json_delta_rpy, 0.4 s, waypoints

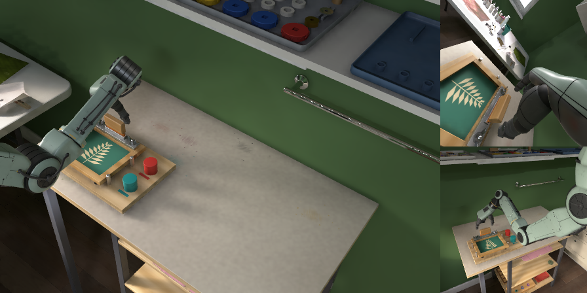R 728 90 149, 25 -2 -97, 7 100 0, 66, tips 20 -1 149, 20 114 150, 8 53 89, -13 49 80. Base. Camera -106 -799 1148, 62 37 -69, 55 -83 5

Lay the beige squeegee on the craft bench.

{"arm": {"position": {"x": -0.1, "y": -0.5, "z": -4.3}, "rotation": {"roll": 0.1, "pitch": 0.0, "yaw": -0.2}, "thumb": {"thumb_x": 0.0, "thumb_y": -0.5, "thumb_z": 0.2}, "index": {"index_x": 0.0, "index_y": 0.2, "index_z": 0.0}, "middle": {"middle_x": 0.0, "middle_y": 0.0, "middle_z": 0.1}, "ring": {"ring_x": 0.0, "ring_y": 0.0, "ring_z": 0.1}}}
